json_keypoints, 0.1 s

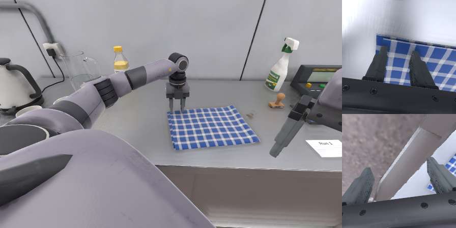R 341 5 241, 0 0 -100, 0 100 0, 94. L 504 440 32, -1 -1 -100, 80 -60 0, 40. Head 47 38. Camera 117 63 421, 54 58 -61, 73 -68 0
{"right": {"points": [341.3, 5.4, 361.4, 341.4, -51.5, 241.4, 341.3, 62.5, 241.4]}, "left": {"points": [504.9, 441.9, 151.6, 527.7, 422.4, 31.6, 479.8, 458.4, 31.6]}, "head": [0.822, 0.660]}

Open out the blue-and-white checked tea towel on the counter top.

{"right": {"points": [341.4, 5.4, 361.4, 341.4, -51.6, 241.4, 341.4, 62.4, 241.4]}, "left": {"points": [504.8, 441.8, 141.6, 527.7, 422.3, 21.6, 479.8, 458.4, 21.6]}}
